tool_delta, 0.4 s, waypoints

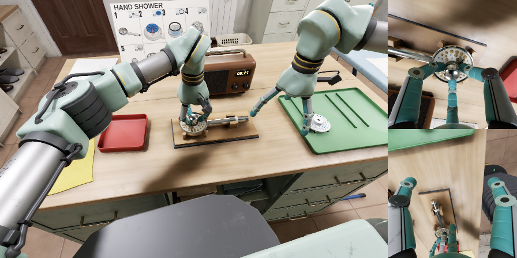R 257 393 390, 1 100 0, -50 1 -87, 142, tips 0 -82 147, 71 41 147, -71 41 147. L -4 458 432, 0 100 0, -58 0 -82, 30, tips 0 23 147, 22 -11 146, -18 -10 146. Base. Head -15 50. Camera 534, 0 77 64, 100 0 0

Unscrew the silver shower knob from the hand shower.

R500500500499500500500 L500500500500500604515t500507500i505497500m492495500 E500500
